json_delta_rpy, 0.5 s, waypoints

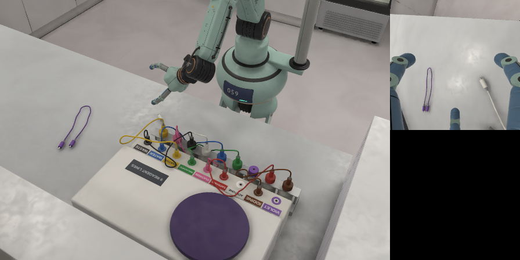R 428 -164 159, -19 -73 -66, 16 64 -75, 133, tips 0 -75 147, 65 37 147, -65 38 147. Base. Camera 1347 487 1027, -62 -35 -70, -49 87 1

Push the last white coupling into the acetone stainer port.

{"arm": {"position": {"x": 11.6, "y": -1.1, "z": -58.6}, "grip": 0.70, "thumb": {"thumb_x": 0.0, "thumb_y": 13.7, "thumb_z": 0.0}, "index": {"index_x": -19.5, "index_y": -10.7, "index_z": -0.8}, "middle": {"middle_x": 18.0, "middle_y": -10.6, "middle_z": -0.8}}, "base": {"forward": 0.0, "left": 0.1, "turn_left": 0.0}}
